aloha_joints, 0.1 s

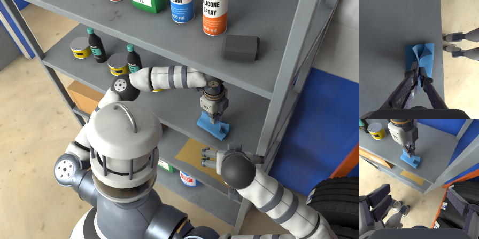R joints 149 62 119 131 -60 -99 53, 285 -177 1081, 51 26 -82, 47 -88 0, 120. L joints 138 0 83 64 -65 -94 -35, 451 -36 952, 4 -1 -100, -99 15 -4, 3. Torso joints 386. Camera -88 -312 1836, 44 35 -82, 53 -84 -7
[2.404, 0.005, 1.453, 1.118, -1.132, -1.648, -0.615, 0.02, 2.602, 1.076, 2.082, 2.278, -1.043, -1.722, 0.922, 1.00, 0.386]

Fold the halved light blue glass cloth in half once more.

[2.376, -0.037, 1.440, 1.012, -1.124, -1.676, -0.676, 0.00, 2.601, 1.077, 2.083, 2.278, -1.042, -1.720, 0.921, 1.00, 0.386]
